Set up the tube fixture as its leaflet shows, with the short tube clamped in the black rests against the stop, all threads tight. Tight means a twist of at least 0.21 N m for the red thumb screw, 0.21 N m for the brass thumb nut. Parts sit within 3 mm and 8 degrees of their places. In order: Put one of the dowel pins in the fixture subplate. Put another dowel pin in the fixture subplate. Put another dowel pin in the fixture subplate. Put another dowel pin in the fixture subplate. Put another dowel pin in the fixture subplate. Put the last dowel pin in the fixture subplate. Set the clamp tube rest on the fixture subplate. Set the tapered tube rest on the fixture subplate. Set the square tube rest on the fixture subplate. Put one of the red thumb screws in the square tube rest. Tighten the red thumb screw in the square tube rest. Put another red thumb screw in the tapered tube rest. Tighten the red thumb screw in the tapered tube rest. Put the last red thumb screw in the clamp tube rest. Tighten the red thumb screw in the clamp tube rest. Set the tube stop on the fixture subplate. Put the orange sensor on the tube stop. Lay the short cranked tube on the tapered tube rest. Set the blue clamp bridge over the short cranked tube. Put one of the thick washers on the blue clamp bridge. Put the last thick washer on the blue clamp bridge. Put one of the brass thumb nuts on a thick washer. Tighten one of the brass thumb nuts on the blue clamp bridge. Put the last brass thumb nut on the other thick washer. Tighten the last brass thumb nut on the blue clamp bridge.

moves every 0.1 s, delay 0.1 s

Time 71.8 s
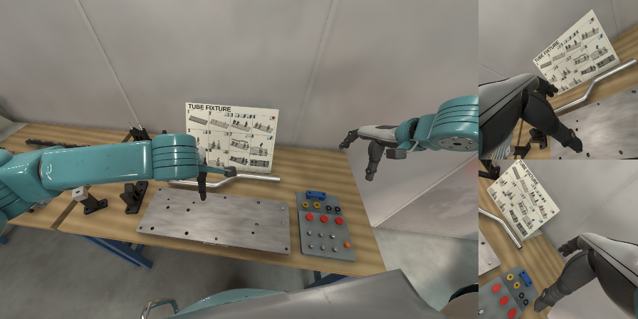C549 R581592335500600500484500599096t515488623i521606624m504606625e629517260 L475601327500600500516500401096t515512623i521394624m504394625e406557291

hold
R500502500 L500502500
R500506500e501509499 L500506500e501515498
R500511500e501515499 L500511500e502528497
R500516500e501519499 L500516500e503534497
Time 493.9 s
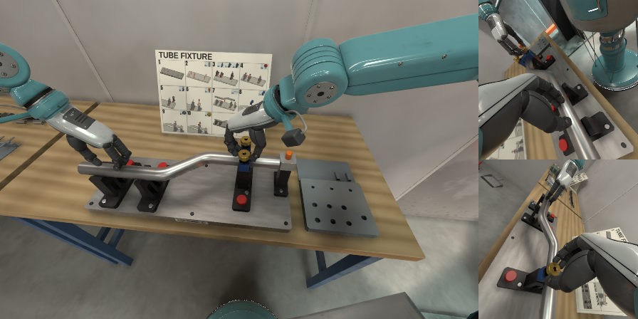C549 R504576326502600501408501540030t516525624i521571626m504569625e595514304 L421582325483599501402483503030t515476625i524431625m507430625e377533265

R499500502500459500500e498540512
R500500501500456499500i500499500
R500501501500451499500
R499501501499447500500m500501501
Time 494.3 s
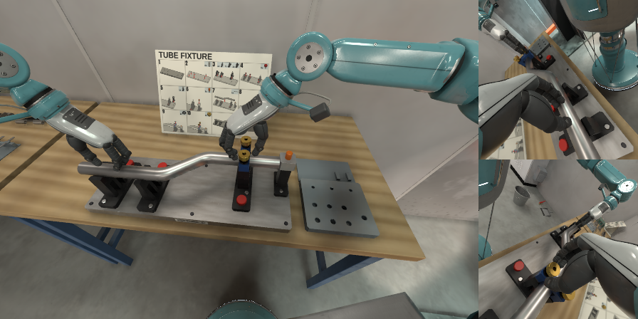C549 R504576327502600501402502478033t515523624i521571626m504570625e593528308 L421582324483599501402483503030t515476625i524431625m507430625e377533264

R499501501499446500500
R499501501500445499500t500505500i500495500m500496500 Li501496500
R499501500500445499500m500495500e448500511
R499501500500445499500t500505500i500494500m500495500
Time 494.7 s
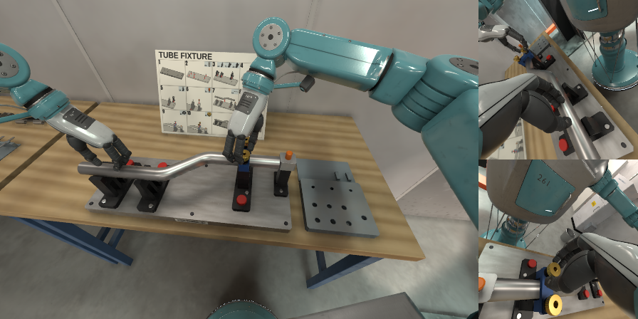C549 R504576327500600500449500414029t516525624i521569626m504569625e576534315 L421582325483599501402483503031t515476625i524431625m507430625e377533264

R500500501501446498500t500504500i500496500m500496500e450491503 Li500496501
R500500501501455498500t500510498i500492498m500497499
Rt502524492i499484495m500494497 Lm499500501
R500501501502505499500t502530488i499481492m501492496
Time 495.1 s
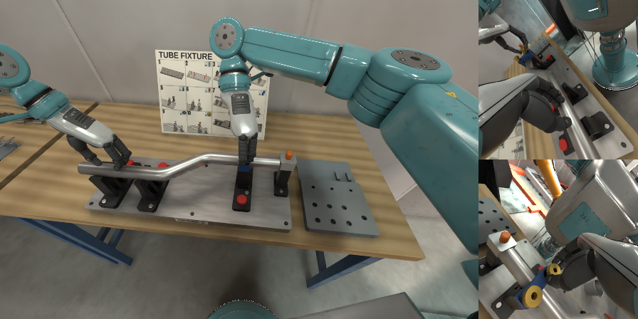C549 R504576326500600499515499401021t516528625i521565626m504564625e557533317 L421582325483599501402483503031t515476625i524430625m507431625e377533264

R500500501502530499500t501524491i499484494m501494497e523496500
R500500501501546500500t501523492m501493498
R500500501501552500500t502521493i499485495m500493498
R499500501500553500500t502519494i499486496e549498492 Lm501499500
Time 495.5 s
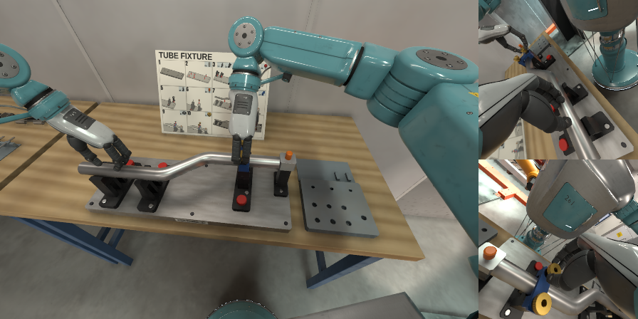C549 R504577327501600501468501405019t515530624i521564625m504564625e565532317 L421582325483599501402483503030t515476625i524430625m506431625e377533265

R499500502500553501500t502517494i499487496m500494498
R499500502501553501500t501515496i499489497m500495499
R500500502501552501500t501514496m500496499e541486483 Li499496502
R500500502501551501500t501513496i500490497
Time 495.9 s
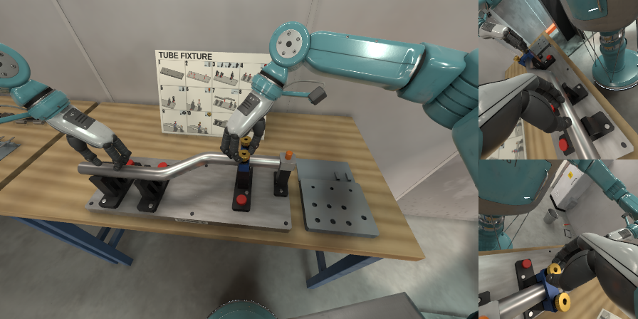C549 R503576326502600501410502456020t516529624i521565625m504564625e585531312 L421582325483599501402483503030t515476625i524431625m507431625e377533265

R500500503501547501500t501512497i500491498m501497499
R500500503501543501500t501511497 Li500496501
R500500503501541501500
R500500502501541500500t500510497i499492497
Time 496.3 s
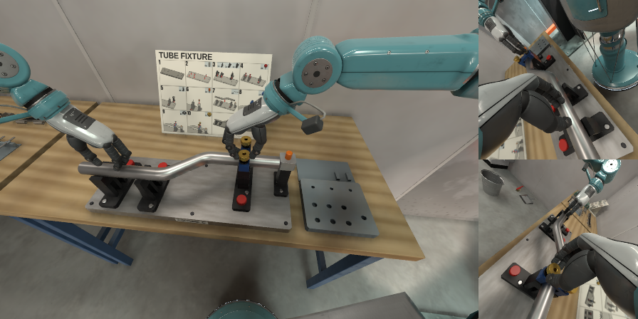C549 R503576326501600501404501529020t516529624i522565626m505564625e596521305 L421582325483599501402483503030t515476625i523431626m507430625e377533265

R500501502500542500500t500509498i499493498m500498500e494494502 Li501496500
R500501502500545500500m500498499
R501500502501545501500t500506499i499495499
R500500502501531500500t500502500i500498500m500499500
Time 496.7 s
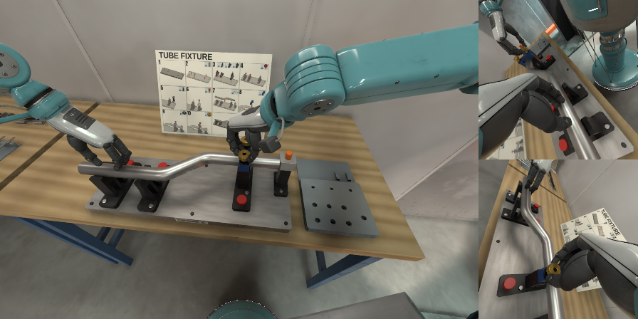C549 R503576326501600501441500581021t516529624i522565626m504564625e591517307 L421582325483599501402483503031t515476625i524431625m507431625e377533265

R500501502501515500500t500500499i500501500m500501500
R501501502500505500500t500499500i500502500m500502500 Lm499500500
Ri500503500m500503500
Rt500499500m500503500
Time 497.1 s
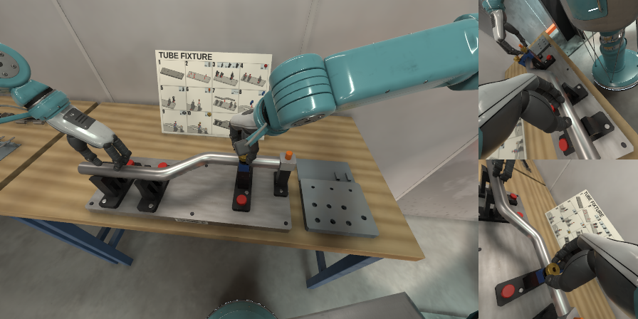C549 R504576327501600501452499588024t516526625i522567626m504565625e588517308 L421582325483599501402483503030t515476625i524431625m506431625e377533265

Rt500496500i500504500m500505500
Rt499496499
Ri499502499
Rt499499500
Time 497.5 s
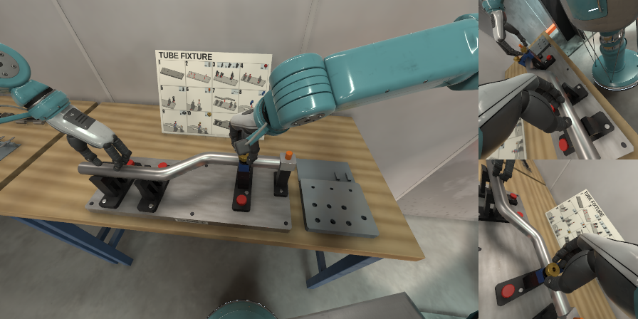C549 R504576327501600501452499588032t516523624i522571626m504570625e588517308 L421582325483599501402483503030t515476625i524431625m506431625e377533265

R499501500i499500500 Li500496501
hold
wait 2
R499500500500479500500
R499500500499458499500e525507490
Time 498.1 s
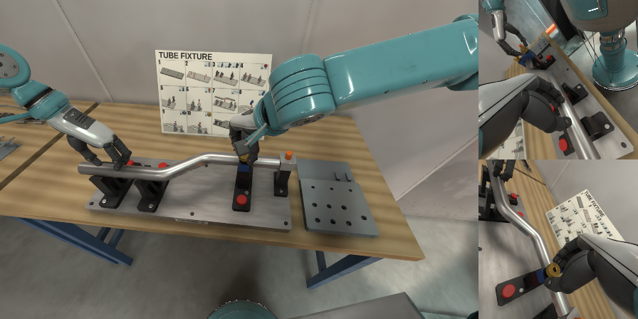C549 R503577326501600501449500586033t515522624i521571626m504571625e588517308 L421582325483599501402483503031t515476625i524431625m506431625e377533265

R501500501499453500500
R500499502500455501500
R499500502500457500500 Li500496501m501500500
R499500502500458500500e497524507
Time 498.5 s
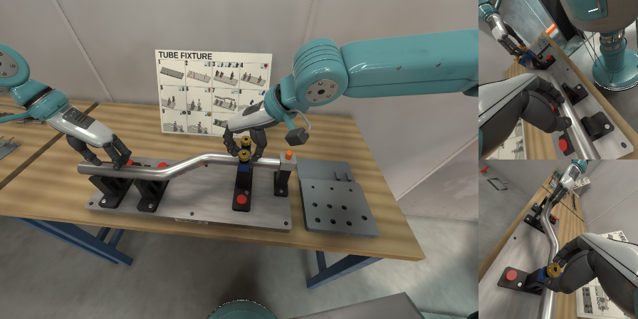C549 R504576326501600501406501535033t515522624i521571626m504571625e596521305 L421581325483599501402483503030t515476625i524431625m506431625e377533264

R499500501499458500500e492537511
R500501501499454500500
R500501501500449499500
R499500501500446499500
